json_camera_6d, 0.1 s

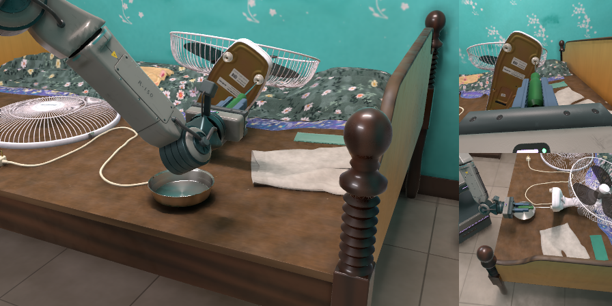R 13 -102 1011, 39 -44 81, 92 19 -35, 20. Camera 1007, -2 -92 -39
{"arm": {"position": [0.013, -0.102, 1.011], "rotation": [0.001, -0.880, -0.475, 0.919, 0.188, -0.347], "gripper": 0.020}}

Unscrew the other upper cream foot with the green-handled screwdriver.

{"arm": {"position": [0.012, -0.099, 1.005], "rotation": [0.408, -0.705, -0.579, 0.833, 0.548, -0.080], "gripper": 0.000}}
